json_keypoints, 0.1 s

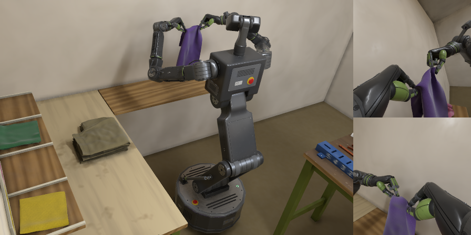R 488 -40 483, 16 70 -69, 88 21 42, 0, tips 14 37 125, 17 49 125, 7 45 63, -10 43 56, -22 42 51. L 526 61 463, 4 -75 -66, -54 54 -65, 0, tips 15 -38 126, 16 -53 126, 6 -45 62, -10 -43 56, -22 -42 51. Base. Camera -1270 1175 1272, 68 -43 -59, -47 -88 9
{"right": {"points": [468.6, -125.0, 566.4, 479.0, -42.6, 479.3, 496.6, -38.3, 487.7], "thumb": [13.7, 37.1, 125.1], "index": [17.0, 49.0, 124.9], "middle": [6.6, 44.9, 62.8], "ring": [-10.1, 42.6, 55.9], "little": [-21.7, 41.8, 50.9]}, "left": {"points": [521.0, 151.7, 541.7, 520.5, 66.8, 456.3, 531.4, 56.1, 469.3], "thumb": [15.0, -38.2, 125.5], "index": [16.4, -52.6, 125.9], "middle": [6.4, -44.9, 62.4], "ring": [-10.1, -43.4, 55.7], "little": [-21.7, -41.6, 50.6]}, "base": [0.0, 0.0, 0.000]}

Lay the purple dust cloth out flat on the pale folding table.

{"right": {"points": [468.6, -124.9, 566.5, 479.0, -42.5, 479.4, 496.6, -38.3, 487.8], "thumb": [15.6, 50.9, 120.7], "index": [19.0, 37.1, 119.8], "middle": [6.6, 44.5, 62.8], "ring": [-10.3, 42.8, 55.5], "little": [-21.0, 41.1, 51.5]}, "left": {"points": [521.0, 151.8, 541.8, 520.6, 67.0, 456.3, 531.4, 56.2, 469.3], "thumb": [15.9, -53.2, 120.7], "index": [18.9, -38.0, 120.4], "middle": [6.4, -44.9, 62.8], "ring": [-10.4, -43.0, 55.8], "little": [-21.3, -41.5, 50.9]}}
